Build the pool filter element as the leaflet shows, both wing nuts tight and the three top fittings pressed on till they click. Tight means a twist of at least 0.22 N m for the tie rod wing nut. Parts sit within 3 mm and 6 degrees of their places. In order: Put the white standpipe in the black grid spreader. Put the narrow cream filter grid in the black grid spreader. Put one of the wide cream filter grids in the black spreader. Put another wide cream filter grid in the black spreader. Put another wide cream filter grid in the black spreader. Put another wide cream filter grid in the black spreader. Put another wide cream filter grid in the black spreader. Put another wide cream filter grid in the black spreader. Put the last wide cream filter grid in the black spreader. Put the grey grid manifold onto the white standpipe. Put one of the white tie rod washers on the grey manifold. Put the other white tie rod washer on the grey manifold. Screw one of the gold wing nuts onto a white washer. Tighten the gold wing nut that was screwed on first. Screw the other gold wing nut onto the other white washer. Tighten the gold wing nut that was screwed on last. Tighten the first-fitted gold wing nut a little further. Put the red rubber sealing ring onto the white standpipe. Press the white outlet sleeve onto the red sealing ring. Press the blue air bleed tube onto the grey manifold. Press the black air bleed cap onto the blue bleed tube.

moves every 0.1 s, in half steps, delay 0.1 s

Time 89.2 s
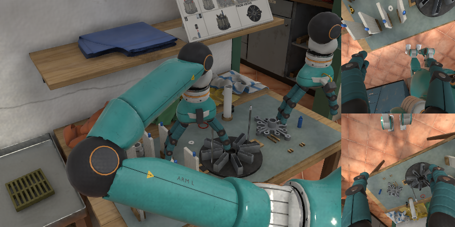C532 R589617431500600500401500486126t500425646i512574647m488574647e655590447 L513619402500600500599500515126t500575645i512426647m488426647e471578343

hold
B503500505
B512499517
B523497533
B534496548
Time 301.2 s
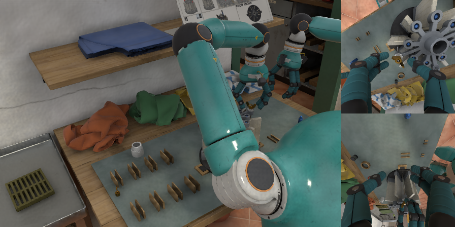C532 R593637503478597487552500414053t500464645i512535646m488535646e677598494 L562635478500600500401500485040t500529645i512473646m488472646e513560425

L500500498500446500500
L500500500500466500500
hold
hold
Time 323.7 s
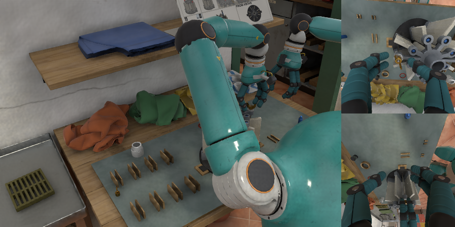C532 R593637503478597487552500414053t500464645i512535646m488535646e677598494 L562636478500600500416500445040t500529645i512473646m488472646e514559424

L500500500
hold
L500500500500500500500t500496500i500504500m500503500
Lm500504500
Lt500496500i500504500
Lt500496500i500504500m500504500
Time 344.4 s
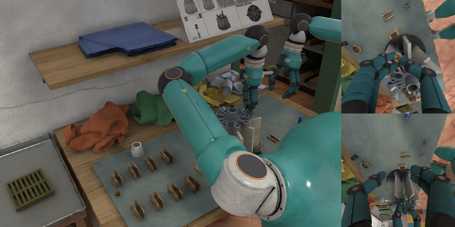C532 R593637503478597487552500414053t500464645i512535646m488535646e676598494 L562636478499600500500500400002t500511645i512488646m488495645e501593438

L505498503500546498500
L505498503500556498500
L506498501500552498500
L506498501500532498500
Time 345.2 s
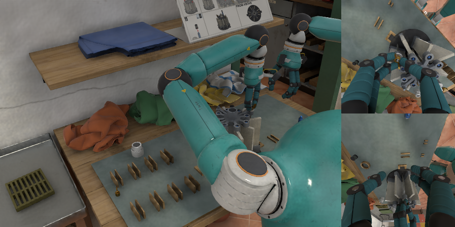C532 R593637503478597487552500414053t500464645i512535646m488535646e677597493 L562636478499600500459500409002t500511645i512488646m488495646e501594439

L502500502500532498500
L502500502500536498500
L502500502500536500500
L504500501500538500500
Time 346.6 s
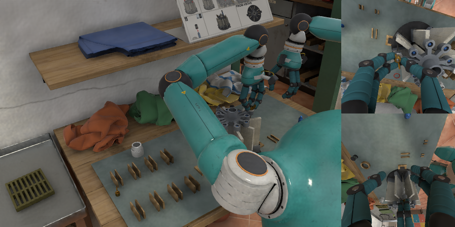C532 R593637503478597487552500414053t500464645i512535646m488535646e677597493 L562636479499600500425500433007t500514645i512486646m488494646e501596439

Lt500513500i500488500m500481500
Lt500515501i500487501m500475500
Lt500511500i500491500m500483500
Lt500505500i500495500m500493500
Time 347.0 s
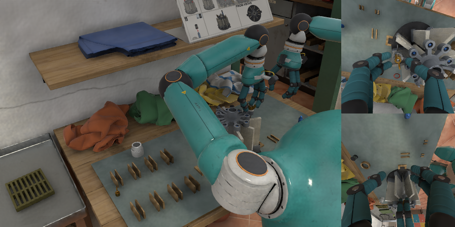C532 R593637503478597487552500414053t500464645i512535646m488535646e677597493 L562636479499600500425499433034t500527645i512475647m488475646e501596439

hold
hold
L500500500500498500500
L500498500500490500500
L502496498500480500500
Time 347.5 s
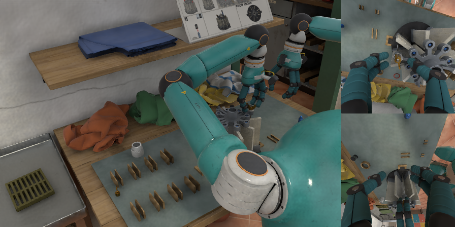C532 R593637503478597487552500414053t500464645i512535646m488535646e677597493 L562636479499600500426499432040t500529645i512472646m488472646e501596439

L502496498500472500500
L500498500500464500500
L498500500500446500500e497480495
L500500500500428500500e497464486
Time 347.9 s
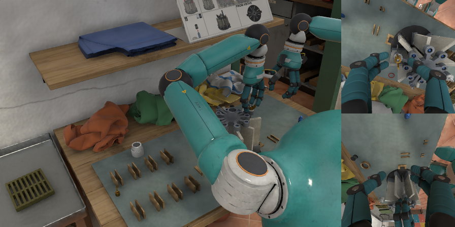C532 R593637503478597487552500414053t500464645i512535646m488535646e677597493 L562636478500600500445499417040t500529645i512472646m488472646e501594439

L500498500502412500500e497466488
L500500500502400500500e498476490
L500500500500396500500e501482494
L500500498500394500500e501482494
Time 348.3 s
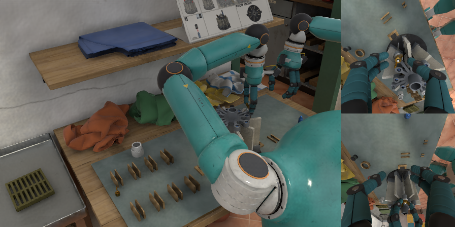C532 R593637503478597487552500414053t500464645i512535646m488535646e677598494 L562636478500600500500500400040t500529645i512472646m488472646e501588437

L502498500500394500500e500478492
L502502500500394500500
L502500500502394500500
L500500500502394500500
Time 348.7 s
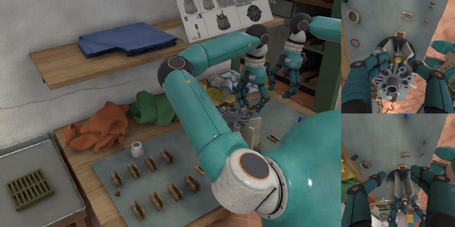C532 R593637503478597487552500414053t500464645i512535646m488535646e677597494 L562636478499600500577500437040t500529645i512472646m488472646e502583435

L500498500500394500500
L500500500500394500500e506474490
L500500502500394500500e505480493
L500498502500398500500e503488495
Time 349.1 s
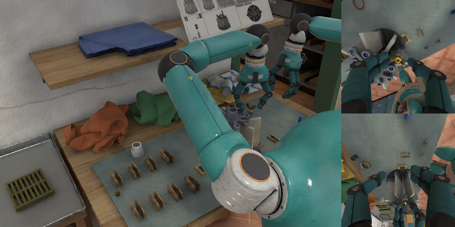C532 R593637503478597486552500414053t500464645i512535646m488535646e677597494 L562636478499600500600501502040t500529645i512472646m488472646e502580434

L500500500500406500500e505486495
L500500500502418500500
L500498500502436500500
L500498502500456500500
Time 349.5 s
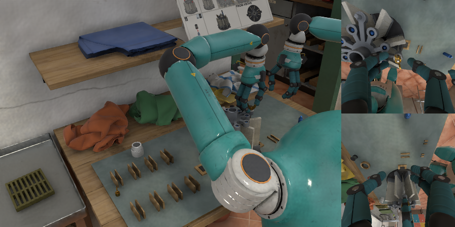C532 R593637503478597486552500414053t500464645i512535646m488535646e677597494 L562635478500600500571500570040t500529645i512472646m488472646e503576432

L500502500500478500500
L502502500500494500500
hold
hold
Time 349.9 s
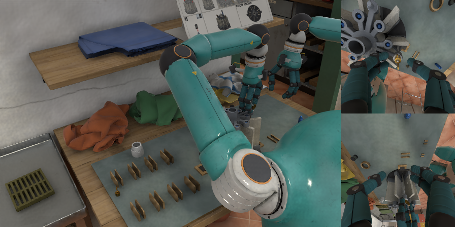C532 R593637503478597487552500414053t500464645i512535646m488535646e677597494 L563636479500600500560500580040t500529645i512472646m488472646e504576432

Lt500496500i500504500m500503500
Li500505500m500504500
Lt500496500m500504500
Lt500496500i500505500m500504500
Lt500496500i500505500m500504500
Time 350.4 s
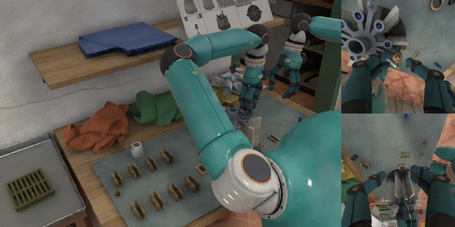C532 R593637503478597487552500414053t500464645i512535646m488535646e677597494 L563636478500600500561500579032t500525645i512476646m488476646e504576432

Lt500496500i500505500m500504500
Lt500496500i500505500m500504500
Lt500496500i500505500m500504500
Lt500496500i500505500m500504500
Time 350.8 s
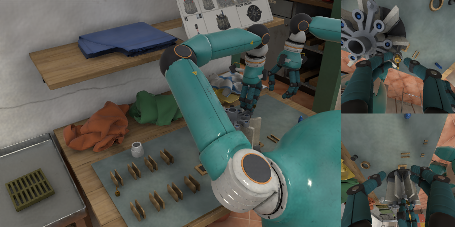C532 R593637503478597487552500414053t500464645i512535646m488535646e677597494 L563636478500600500561500579020t500519645i512483646m488481646e504576432

Lt500496500i500505500m500504500
Lt500496500i500505500m500504500
Lt500496500i500505500m500504500
Lt500496500i500505500m500504500
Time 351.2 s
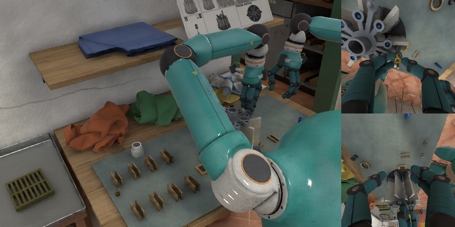C532 R593637503478597487552500414053t500464645i512535646m488535646e677597494 L563636478500600500561500579011t500515645i512488647m488485646e504576432

Lt500496500i500505500m500504500
Lt500501500i500500499m500504500
Lm500504501
Li500500499m500504500
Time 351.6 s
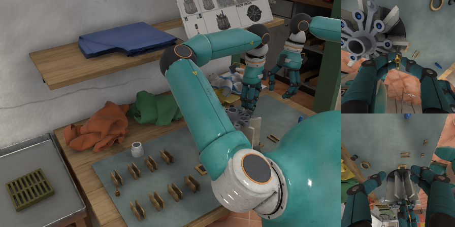C532 R593637503478597487552500414053t500464645i512535646m488535646e677597494 L563636478500600500561500579009t500515646i512489647m488490647e504576432

Lm500505500
Lt500499500m500501500
Lt500492497i500506498m500506497
Lt500488495i500509497m500509496
L500500500500502500500t500488494i500509496m500509495
L500500500500514500500t500486494i500511495m500511495
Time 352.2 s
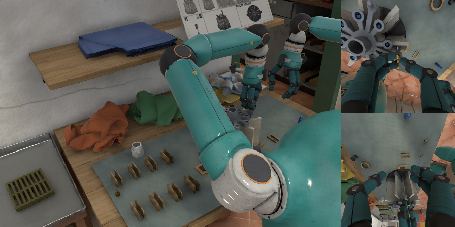C532 R593637503478597487552500414053t500464645i512535646m488535646e677597494 L563636478500600500561500579004t500513645i512490646m488493646e504576432

L500500500500530500500t500485493i500513494m500512494
L500498500500536500500
L500498500500534500500t500485493
L500498500500522500500m500511495
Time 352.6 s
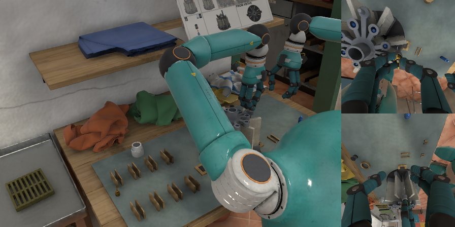C532 R593637503478597487552500414053t500464645i512535646m488535646e677597494 L563636478500600500576500565003t500512644i512490646m488494646e503577433

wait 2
Lt500484492i500515493m500512494
Lt500482491i500517492m500514493
Lt500480489i500519491m500516492
Lt500479489
Lt500484493i500515493m500512494
Lt500487494i500514493m500511495
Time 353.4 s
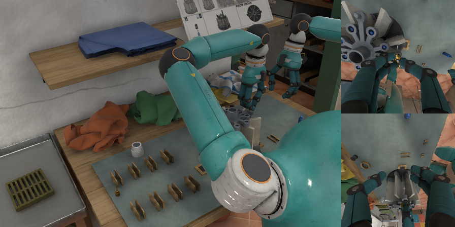C532 R593637503478597487552500414053t500464645i512535646m488535646e677597494 L563635478500600500580500560002t500511644i512490646m488494646e503578433

Li500515493
hold
L500498500500508500500
L500498500500524500500
L500500500500534500500
L500500500500538500500
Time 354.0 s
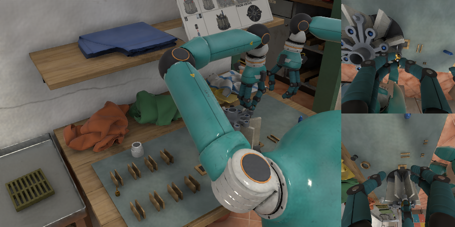C532 R593637503478597487552500414053t500464645i512535646m488535646e677597494 L563635478500600500584500554002t500511644i512490646m488494646e503578433

L500500500500530500500
hold
hold
Lt500486494i500517492
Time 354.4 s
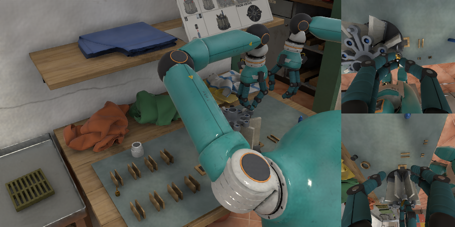C532 R593637503478597487552500414053t500464645i512535646m488535646e677597494 L563635478500600500593500536002t500511644i512490646m488494646e502580434

Lt500484492i500518491m500513493
Lt500481491i500520490m500515492
Lt500480490i500521489m500516492
Lt500483492i500520490m500514493
Lt500488495i500516492m500511495
Li500517491m500512494
Lt500489495m500511494
Li500517492
L500502502498504502500
L500502500498516502500
L500502500500530500500t500487494i500518491m500512494
L498502500500536500500t500485493i500520490m500513493
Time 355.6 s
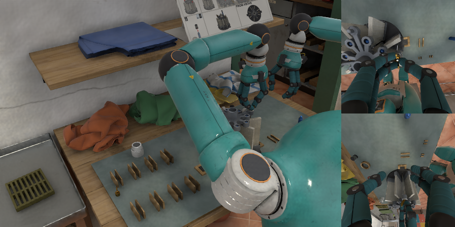C532 R593637503478597487552500414053t500464645i512535646m488535646e677597494 L563635478500600500596500528001t500510644i512489646m488494646e502580434

L498502500500536500500t500483491i500522488m500515492
L500502502500522500500t500482491m500516492
Li500522488
Lt500484492i500518492m500516492
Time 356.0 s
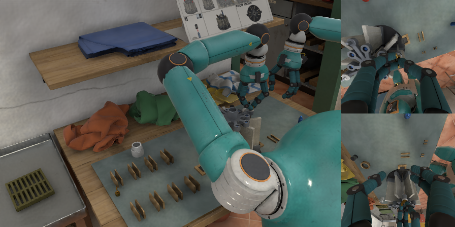C532 R593637503478597487552500414053t500464645i512535646m488535646e677597494 L562635478500600500600500509000t500506641i512490646m488495645e502582435

hold
L500504502500502502500
L500504502500516502500e502496500
L500504502500530502500
L500504502500536500500i500519490
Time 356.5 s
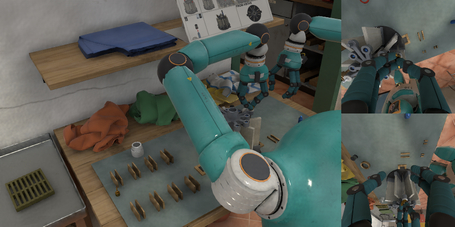C532 R593637503478597487552500414053t500464645i512535646m488535646e677597494 L562635478500600500600500503000t500505642i512490647m488496646e502581435

L500504502500534500500
L500504502500522500500
hold
hold
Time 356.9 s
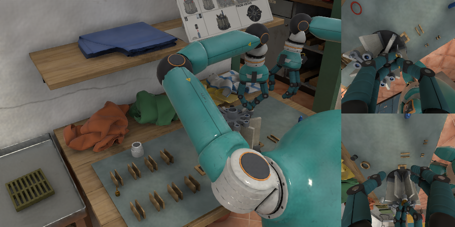C532 R593637502478597487552500414053t500464645i512535646m488535646e677597493 L562635478501600500598500481000t500505642i512490647m488496646e501582435

L502504502500516502500
L502504502500532502500
L502504502500536502500
L502504502500534500500
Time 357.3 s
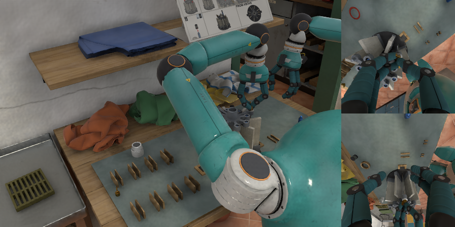C532 R593637503478597487552500414053t500464645i512535646m488535646e677597493 L562635478500600500595500470000t500505642i512490647m488496646e501583435

L502504502500522500500
hold
L502504502500502502500
hold
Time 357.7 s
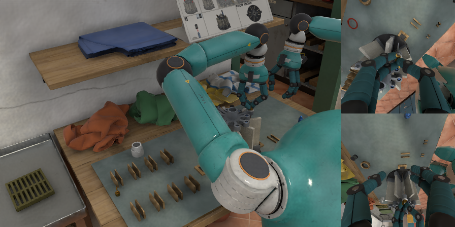C532 R593637503478597487552500414053t500464645i512535646m488535646e677597493 L562635478500600500589500455000t500505642i512490647m488496646e501584436

L502504502500502500500
L502504502500516500500
L502504502500530500500
L502504502500536502500
